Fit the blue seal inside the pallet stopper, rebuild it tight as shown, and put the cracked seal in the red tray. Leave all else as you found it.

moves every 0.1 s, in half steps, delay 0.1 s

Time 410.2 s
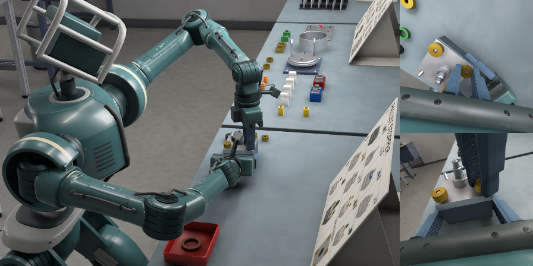C527 R514725656521529593597501478084e469692539 L521716650499600501500501400020e490652719

L500498500500576500500e495486497
L500498500500548500500
L500498500500522500500
hold
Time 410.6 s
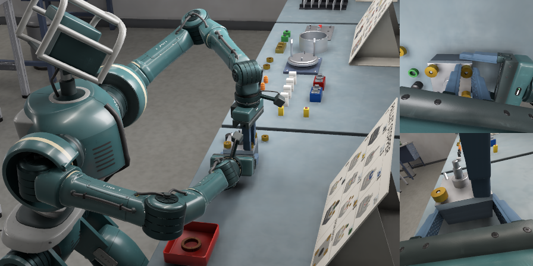C527 R514725656521529593597501477084e469692539 L521716650500600501452501412020e490650719

hold
L500498500500500500515
L500498500500500500508
hold
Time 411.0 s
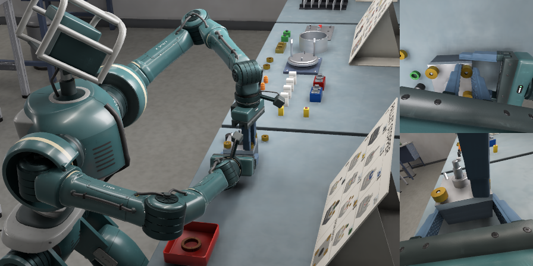C527 R514725656521529593597501477084e469692539 L521716650500600501451501413027e490650719

hold
L500500500500496500500
L500500500500476500500
L501500498500450500500
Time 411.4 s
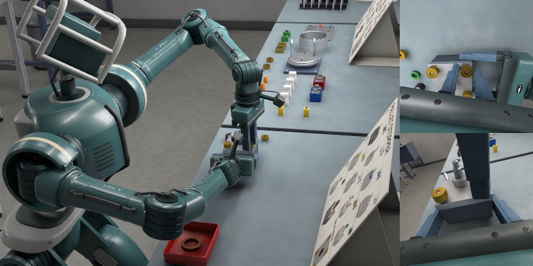C527 R514725656521529593597501477084e469692539 L521716650500600501455501411028e490650719

L501500498500420500500
L498502499500398500500
L498500499500388500500
L500500500500386500500
